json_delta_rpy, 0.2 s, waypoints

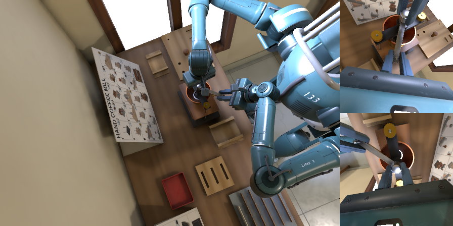R 393 -183 225, 0 0 -100, 100 7 0, 23. L 323 -119 196, 54 -47 -70, -66 -75 0, 16. Base. Camera 576 215 1241, -3 -31 -95, -93 37 -9

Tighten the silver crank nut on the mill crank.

{"right": {"position": {"x": 0.6, "y": -0.7, "z": 0.0}, "rotation": {"roll": 0.0, "pitch": 0.0, "yaw": -0.1}, "grip": 0.34}, "left": {"rotation": {"roll": 0.0, "pitch": 0.0, "yaw": -0.1}}, "base": {"forward": 0.0, "left": -0.2, "turn_left": 0.0}}
